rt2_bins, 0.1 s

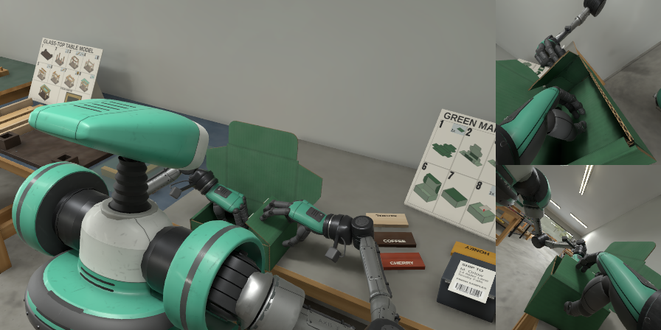R 455 -92 890, -4 73 -68, -4 68 73, 71, tips 15 4 124, 24 90 125, 6 91 125, -10 40 66, -21 39 59. L 468 45 820, 6 -20 -98, -8 98 -20, 10, tips 15 -35 124, 24 -60 125, 6 -60 125, -10 -40 66, -22 -39 60. Base. Camera -417 -610 1629, 72 50 -48, 56 -83 -2

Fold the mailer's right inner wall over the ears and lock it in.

0 128 128 128 128 128 128 65 128 128 128 128 128 128 128 128 128 128 128 128 128 128 128 128 128 128 128 128 128 192 128 128 128 128 128 128 128 128 128 128 128 128 128 128 128 128 128 128
